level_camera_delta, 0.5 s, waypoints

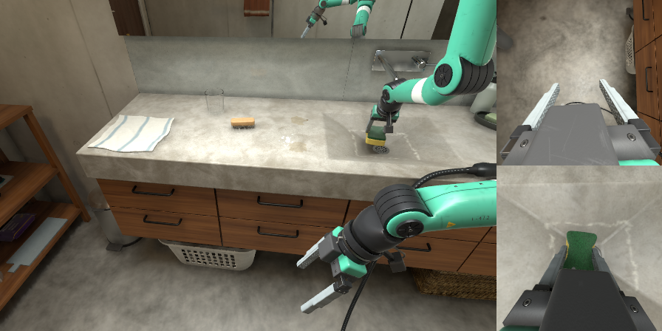R 470 568 919, 14 86 48, 96 1 -28, 48. L 100 526 289, -48 88 2, 5 0 100, 80. Base. Camera 1482, -1 62 79, 100 2 0

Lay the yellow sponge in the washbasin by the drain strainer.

R534548486499512499499 L500500500 B500500500
